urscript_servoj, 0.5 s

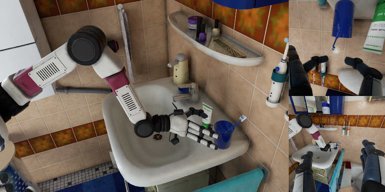R joints 143 54 69 142 16 20 10, 439 10 535, 47 88 -7, 88 -46 10, 126, tips 0 -75 145, 23 74 147, 0 74 147, -23 74 147. L joints 135 24 -9 104 11 64 -100, 684 543 279, 82 56 -13, -56 83 0, 39, tips 0 28 130, 23 -102 129, 0 -28 133, -23 -102 129. Torso joints 179. Camera 825 -95 846, -43 70 -57, 88 47 -10
servoj([2.5014, 0.9436, 1.2107, 2.4863, 0.2729, 0.3468, 0.1701]) # right
rq_move(0) # right
set_thumb([0.000, -0.075, 0.145]) # right
set_index([0.023, 0.074, 0.147]) # right
set_middle([0.000, 0.074, 0.147]) # right
set_ring([-0.023, 0.074, 0.147]) # right
servoj([2.3557, 0.4179, -0.1622, 1.8077, 0.1907, 1.1253, -1.7368]) # left
rq_move(177) # left
set_thumb([0.000, 0.028, 0.130]) # left
set_index([0.023, -0.102, 0.129]) # left
set_middle([0.000, -0.028, 0.133]) # left
set_ring([-0.023, -0.102, 0.129]) # left
set_torso([0.179])

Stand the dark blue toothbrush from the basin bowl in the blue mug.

servoj([2.5037, 0.9430, 1.2095, 2.4866, 0.2746, 0.3476, 0.1699]) # right
servoj([2.4898, 0.3836, -0.1875, 2.0264, 0.2161, 1.2212, -1.7406]) # left
rq_move(134) # left
set_thumb([0.000, 0.040, 0.137]) # left
set_middle([0.000, -0.038, 0.138]) # left
set_ring([-0.023, -0.103, 0.130]) # left
